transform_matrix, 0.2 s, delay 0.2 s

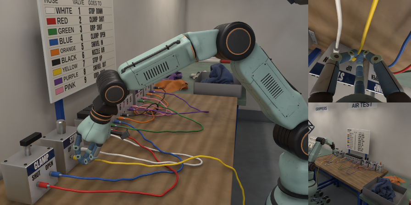R 595 235 49, 42 0 -91, 0 100 0, 0, tips 0 -14 147, 5 2 149, -4 2 148. Base. Camera 173 887 461, 28 -91 -30, -96 -29 -1
matrix: -0.907 0.002 0.421 0.595 0.001 1.000 -0.003 0.235 -0.421 -0.002 -0.907 0.049; gripper: 0.000; thumb: 0.000 -0.014 0.147; index: 0.005 0.002 0.149; middle: -0.004 0.002 0.148
base: 0.000 0.000 0.000

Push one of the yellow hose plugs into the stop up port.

matrix: -0.907 0.002 0.421 0.613 0.001 1.000 -0.002 0.235 -0.421 -0.002 -0.907 0.049; gripper: 0.051; thumb: 0.000 0.019 0.125; index: -0.035 -0.021 0.106; middle: 0.035 -0.021 0.106
base: 0.000 0.000 0.001
